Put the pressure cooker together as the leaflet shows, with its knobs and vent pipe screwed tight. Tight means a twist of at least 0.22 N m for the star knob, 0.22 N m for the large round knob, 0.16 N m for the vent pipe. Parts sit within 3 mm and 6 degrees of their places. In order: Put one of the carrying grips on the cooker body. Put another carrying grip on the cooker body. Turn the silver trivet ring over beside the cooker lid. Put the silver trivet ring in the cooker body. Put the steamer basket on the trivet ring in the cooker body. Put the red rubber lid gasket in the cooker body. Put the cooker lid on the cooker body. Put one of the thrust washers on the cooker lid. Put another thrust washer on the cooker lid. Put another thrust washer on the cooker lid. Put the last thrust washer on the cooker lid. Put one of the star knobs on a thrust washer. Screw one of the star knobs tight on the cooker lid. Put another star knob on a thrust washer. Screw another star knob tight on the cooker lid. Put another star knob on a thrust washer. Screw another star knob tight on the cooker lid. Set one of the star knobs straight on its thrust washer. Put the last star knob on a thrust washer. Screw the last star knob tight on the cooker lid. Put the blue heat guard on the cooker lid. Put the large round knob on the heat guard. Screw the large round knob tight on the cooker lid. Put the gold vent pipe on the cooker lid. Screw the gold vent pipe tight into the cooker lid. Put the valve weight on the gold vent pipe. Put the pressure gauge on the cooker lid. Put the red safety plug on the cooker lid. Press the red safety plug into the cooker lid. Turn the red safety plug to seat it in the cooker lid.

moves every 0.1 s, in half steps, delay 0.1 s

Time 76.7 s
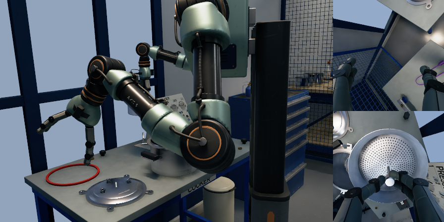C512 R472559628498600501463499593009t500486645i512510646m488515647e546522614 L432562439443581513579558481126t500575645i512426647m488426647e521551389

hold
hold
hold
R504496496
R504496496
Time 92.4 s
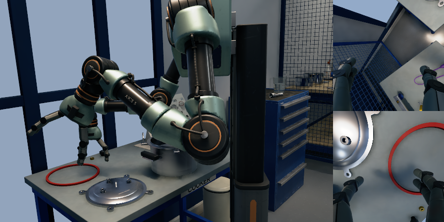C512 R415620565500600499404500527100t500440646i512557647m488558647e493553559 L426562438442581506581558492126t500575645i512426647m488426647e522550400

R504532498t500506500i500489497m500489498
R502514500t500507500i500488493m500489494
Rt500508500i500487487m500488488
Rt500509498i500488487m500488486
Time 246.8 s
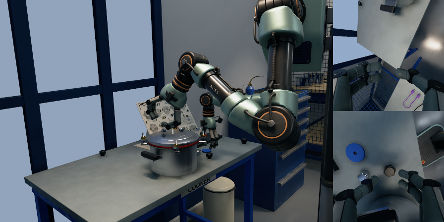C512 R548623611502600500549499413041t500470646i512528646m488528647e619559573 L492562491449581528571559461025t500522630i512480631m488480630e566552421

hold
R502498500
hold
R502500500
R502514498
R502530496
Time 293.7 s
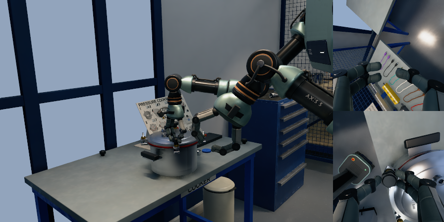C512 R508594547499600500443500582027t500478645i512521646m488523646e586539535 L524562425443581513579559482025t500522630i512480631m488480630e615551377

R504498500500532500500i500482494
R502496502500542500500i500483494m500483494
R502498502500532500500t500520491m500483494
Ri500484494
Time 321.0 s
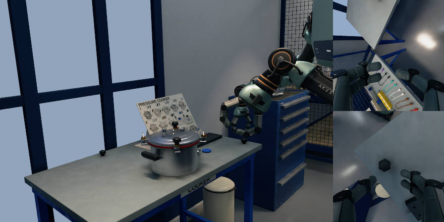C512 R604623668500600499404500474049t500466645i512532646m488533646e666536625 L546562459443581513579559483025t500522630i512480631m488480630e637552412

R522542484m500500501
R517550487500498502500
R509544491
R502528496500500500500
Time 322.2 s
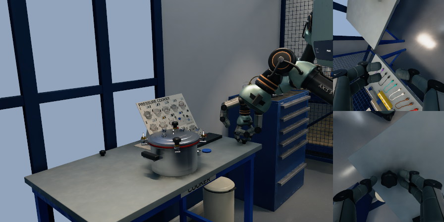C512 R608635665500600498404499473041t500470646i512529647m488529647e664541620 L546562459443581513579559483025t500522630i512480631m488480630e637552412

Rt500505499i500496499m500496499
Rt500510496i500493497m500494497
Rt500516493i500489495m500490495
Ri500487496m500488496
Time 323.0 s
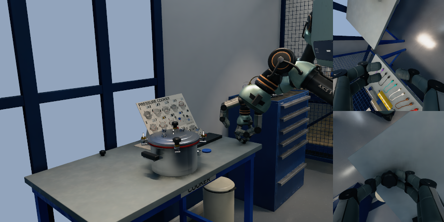C512 R608634665499600498404499473027t500478645i512522647m488522646e665541620 L546562459443581513579559483025t500522630i512480631m488480630e637552412

R477454466500490500500
R457452442500478500500
R443456425500464500500
R435458418498452500500
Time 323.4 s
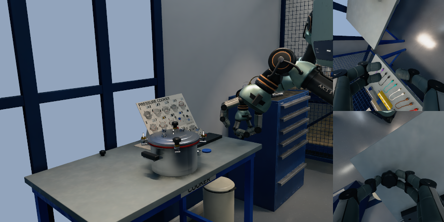C512 R603625658500600499406499465027t500478645i512522647m488522646e668540621 L547562459443581513579559483025t500522630i512480631m488480630e637552412

R431456418498444500500
R435456420500438500500
R439456420500432500500
R437454416500424500500
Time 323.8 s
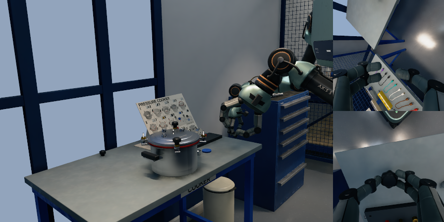C512 R588617641500600498426499432027t500478645i512522647m488522646e663545615 L546562459443581513579559483025t500522630i512480631m488480630e637552412

R439454416500422500500
R439456416500420500500
R435456416500418500500
R435458418500418500500
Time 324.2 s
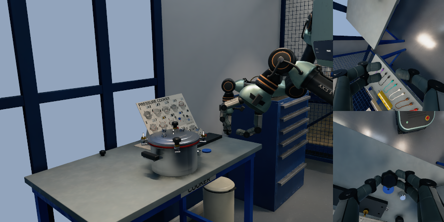C512 R575608624501600499474499403027t500478645i512522647m488522646e652552604 L546562459443581513579559483025t500522630i512480631m488480630e638552412

R433456418500418500500
R437456420500422500500
R435454418500424500500
R435454418500428500500
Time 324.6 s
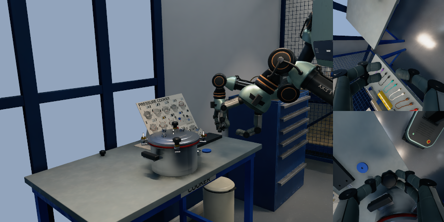C512 R560599606501600500532499405027t500478645i512522647m488522646e637554589 L546562458443581513579559483025t500522630i512480631m488480630e638552412

R435454418500434500500
R435454420500442500500
R439458424500450500500
R446462433500462500500
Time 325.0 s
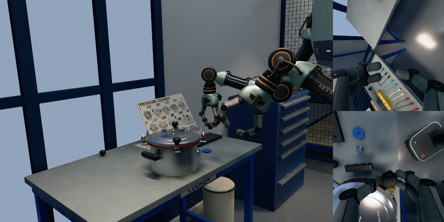C512 R545589589502600500573499431027t500478645i512522647m488522646e622550573 L546562458443581513579559483025t500522630i512480631m488480630e638552412

R457468444500474500500
R471482463500486502500
R484496478500494502500
R495502491
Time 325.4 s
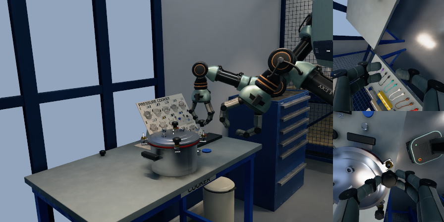C512 R535583576502600501586499448027t500478645i512522647m488522646e613544565 L546562458443581513579559483025t500522630i512480631m488480630e638551412

hold
R502500500
hold
R504500502
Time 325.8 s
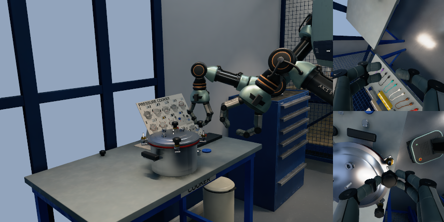C512 R534584575502600501586499449027t500478645i512522647m488522646e612544564 L546562458443581513579559483025t500522630i512480631m488480630e638551411

R513506515498500500500
R522512526496500500500
R520518526
R516520518498500500500
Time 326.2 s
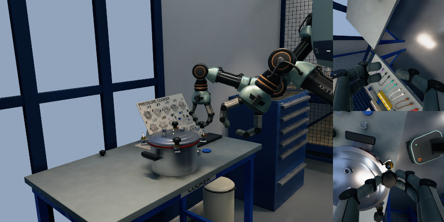C512 R537586578502600500586498449027t500478645i512522647m488522646e614545566 L546562458443581513579559483025t500522630i512480631m488480630e638551412

R509516507
R502508502
R500506500
R502506500
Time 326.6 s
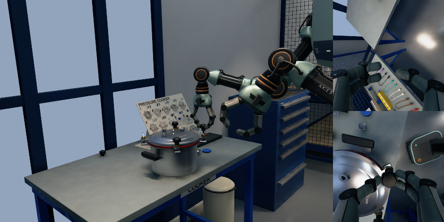C512 R538589579502600499586498449026t500478645i512522647m488522646e615546568 L546562458443581513579559483025t500522630i512480631m488480630e638551412

R504510500
R504514500
R504516500
R504514500
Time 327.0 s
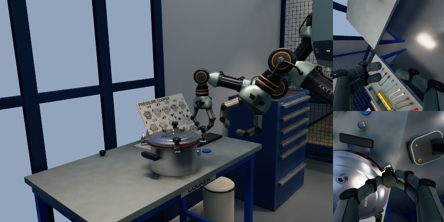C512 R538592579502600499586498449024t500479645i512521646m488520646e616547568 L546562458443581513579559483025t500522630i512480631m488480630e638551412

hold
R504502500
hold
hold
R504504500500514500500t500515495i500489497m500490497
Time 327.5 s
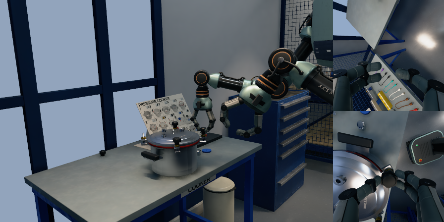C512 R538593579502600499586498449026t500478645i512521646m488521646e616547568 L546562458443581513579559483025t500522630i512480631m488480630e638551412

R504504500500532500500t500513496i500490497m500491498
R504504500500566500500i500491497
R504504500500598498500t500512497m500492498
R506504501500616498500i500492498
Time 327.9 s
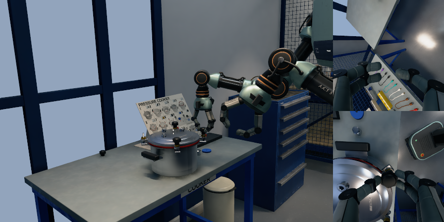C512 R538593580501600499571498430026t500478645i512521646m488521646e616547568 L546562458443581513579559483025t500522630i512480631m488480630e638551412

R506504501500620498500t500511497
R506504501502618498500
R506504499502620498500m500493498
R506504499500620500500
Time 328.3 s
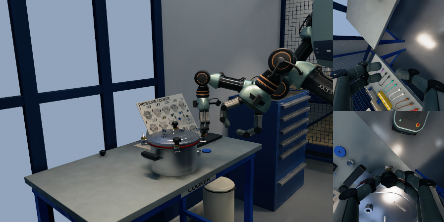C512 R538593581501600498495498400027t500477645i512521646m488521646e617547567 L546562458443581513579559483025t500522630i512480631m488480630e638551412

R506504499500618500500i500493498
R506504499500620500500
R504504496500620500500
R504504496500620500500
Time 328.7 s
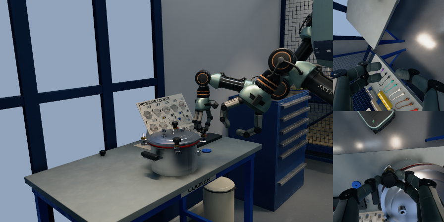C512 R539593581500600499421499438027t500477645i512521646m488521646e617548567 L546562458443581513579559483025t500522630i512480631m488480630e638551412

R504504496498620500500
R502504496498618500500
R502504496500618500500
R502504498500620498500
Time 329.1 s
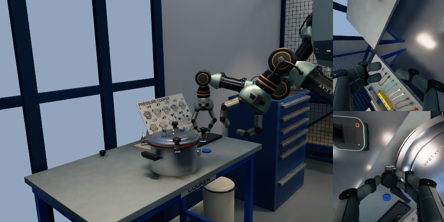C512 R540593580498600499402498519027t500478645i512521646m488521646e617548566 L546562458443581513579559483025t500522630i512480631m488480630e638551412

R502504498498618500500
R502504498498620500500
R502504498500620500500
R500504500500620500500
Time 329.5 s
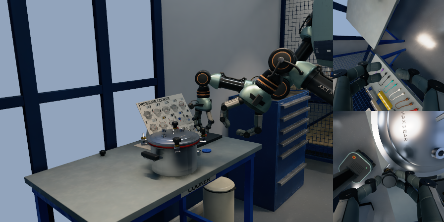C512 R540593579498600500450499587027t500478645i512522646m488522646e617547566 L546562458443581513579559483025t500522630i512480631m488480630e638551412

R500504500500618500500
R502502500500618500500
R502504500500618500500
R502504500498620500500
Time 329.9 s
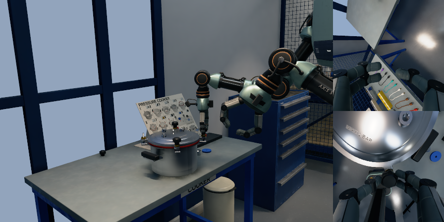C512 R539593578499600502532499595027t500478645i512522646m488522646e616547566 L546562458443581513579559483025t500522630i512480631m488480630e638551412

R502502502498618500500
R502504502500620500500
R502504502500612500500
R502504502500572500500
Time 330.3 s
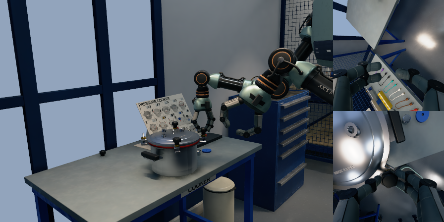C512 R538593578501600501593499537027t500478645i512522646m488522646e616547567 L546562458443581513579559483025t500522630i512480631m488480630e638551412

R504504500500528500500
hold
hold
Rt500508498i500494499m500494499
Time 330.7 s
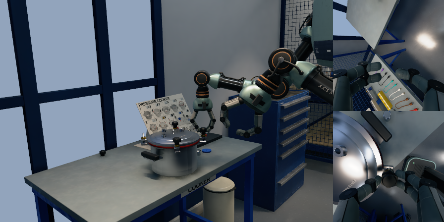C512 R538593579501600501600499506027t500478645i512522646m488522646e616547567 L546562458443581513579559483025t500522630i512480631m488480630e638551412

R504504500500498500500t500503500i500498500m500498500
R502502500500494500500t500499500i500501500m500501500
R502502500500486500500t500498500i500502500m500502500
R502502500498448500500t500497500i500503500m500503500
R504502500500408500500t500496500i500504500m500504500
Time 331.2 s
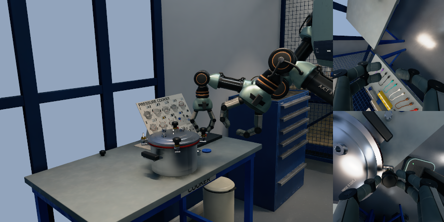C512 R538594579501600502599499511030t500476646i512524647m488523647e616547567 L546562458443581513579559483025t500522630i512480631m488480630e638552412

R504498500500388500500t500495500i500505500m500505500
R504498498500382500500i500503500
R504496500500380500500m500502500
R504498500500382500500
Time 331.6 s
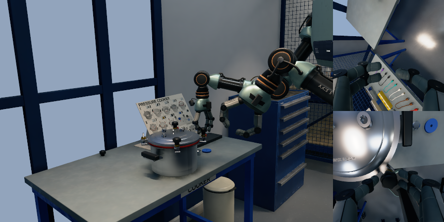C512 R539594578500600502566499575040t500471646i512528647m488528647e616547566 L546562458443581513579559483025t500522630i512480631m488480630e638551412

R504498500500384500500
R504498500500382500500
R504496500500382500500
R504496500498384500500
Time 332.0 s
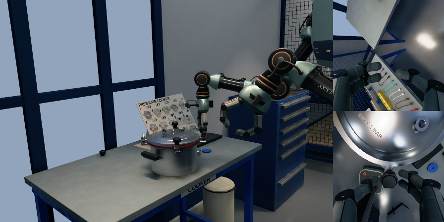C512 R540594578499600501486499599041t500470646i512528647m488528647e617547566 L546562458443581513579559483025t500522630i512480631m488480630e638551412

R504498502498382500500
R504500502500382500500
R504498502500382500500
R504498502500384500500
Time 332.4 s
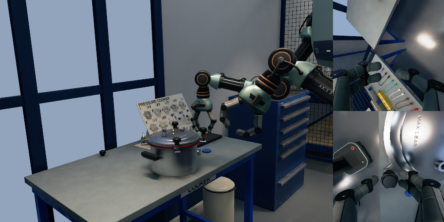C512 R540594579499600500417499555041t500470646i512528647m488528647e617548566 L546562458443581513579559483025t500522630i512480631m488480630e638551412

R504498502500384500500
R504500502500384500500
R502498502500382500500
R502498502500382500500
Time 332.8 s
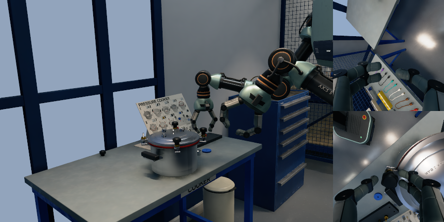C512 R540594580500600499403499474041t500470646i512528647m488528647e618548566 L546562458443581513579559483025t500522630i512480631m488480630e638551412

R502498502500382500500
R502498502500382500500
R500498502500384500500
R500498502500384500500
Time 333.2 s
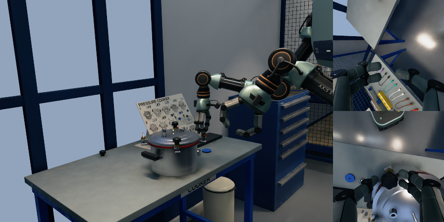C512 R539594581501600499456499410041t500470646i512528647m488528647e617548567 L546562458443581513579559483025t500522630i512480631m488480630e638551412

R500498500500384500500
R500498500500382500500
R500498498500380500500
R502496500500390500500
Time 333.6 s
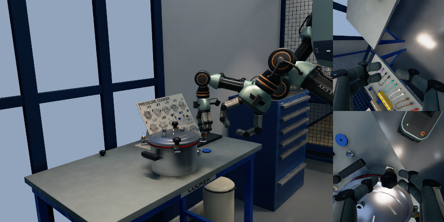C512 R538594580501600500538499408041t500470646i512528647m488528647e617547567 L546562458443581513579559483025t500522630i512480631m488480630e638551412

R502496500500432500500
R502498500500474500500
hold
hold
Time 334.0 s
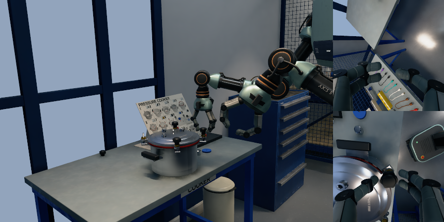C512 R538594579502600500580499440041t500470646i512528647m488528647e617547567 L546562458443581513579559483025t500522630i512480631m488480630e638551412

hold
hold
R504498502
hold
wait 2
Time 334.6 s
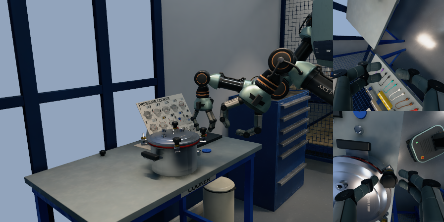C512 R538594580502600500580499440041t500470646i512528647m488528647e617547567 L546562458443581513579559483025t500522630i512480631m488480630e638551412

R502500502500502500500t500506500i500495500m500495500
hold
R502498500500504500500t500506500i500495500m500495500
R502498500500514500500t500506500i500495500m500495500
R502498500500552500500t500501500i500495500m500498500
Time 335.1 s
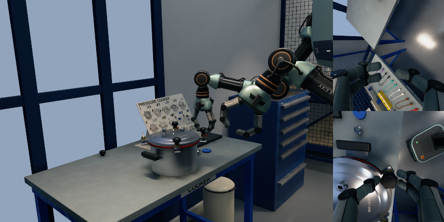C512 R538594580502600501579499438032t500475646i512524647m488524647e617547567 L546562458443581513579559483025t500522630i512480631m488480630e638551412

R504498500500594502500t500502499i500499499
R504498500500612502500t500506498i500497499m500496499
R504498498500616500500t500510497i500495498m500493498
R504498498500618500500t500510497i500494498
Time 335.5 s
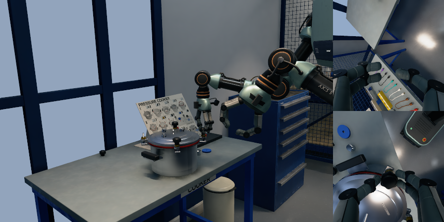C512 R538594580501600500534499406029t500476646i512522647m488523647e617548567 L546562458443581513579559483025t500522630i512480631m488480630e638551412

R504498498500618500500t500510497i500493498m500493498
R502498498500618500500t500511496
R502498498500618500500
R502498498500618502500m500493498
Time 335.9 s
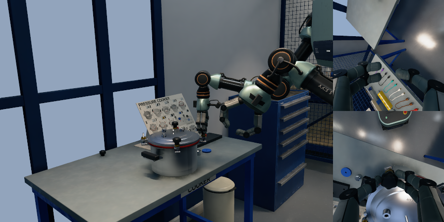C512 R539594581501600499452500412027t500477646i512522646m488522647e617548567 L546562458443581513579559483025t500522630i512480631m488480630e638551412

R502498498500618502500
R502498498500616500500
R500498498500620500500
R500498498500616500500
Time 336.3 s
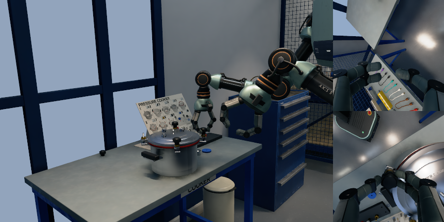C512 R540594580499600499402499479027t500478645i512522646m488523647e617548566 L546562458443581513579559483025t500522630i512480631m488480630e638551412

R502498498500620500500
R502498500500620500500
R500496500500618500500
R500496500500616502500
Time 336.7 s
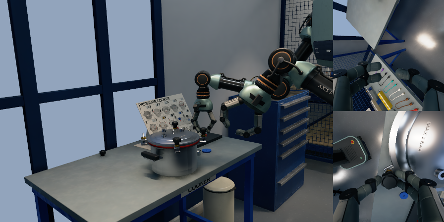C512 R540594579499600500420499560027t500478645i512522646m488523647e617547566 L546562458443581513579559483025t500522630i512480631m488480630e638551412

R502496502500618502500
R502496502500620500500
R502498500500618500500
R502498500500618500500
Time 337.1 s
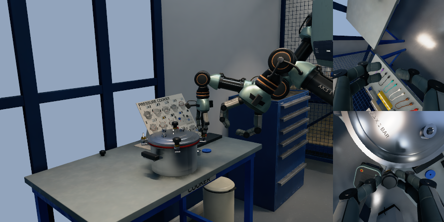C512 R540594578499600501492499600027t500478645i512522646m488523647e617547566 L546562458443581513579559483025t500522630i512480631m488480630e638551412

R502496500500618500500
R502496502500616500500
R502498502500618500500
R502498500500618500500
